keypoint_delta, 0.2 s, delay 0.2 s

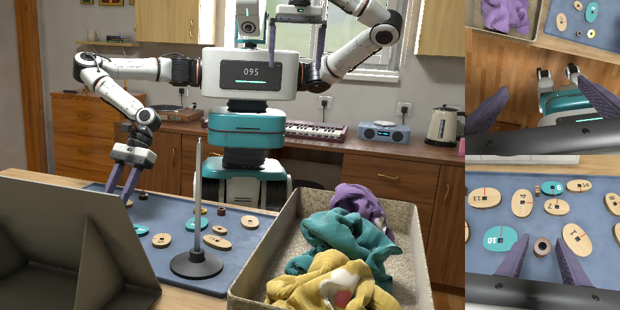R -311 447 1136, -29 82 -49, -86 0 51, 49. L 188 61 1330, 0 100 0, -100 0 -2, 128. Base. Camera 514, 1 25 97, 100 -4 0

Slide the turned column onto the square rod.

R500501500499500499499500499 L500498500 B500500500
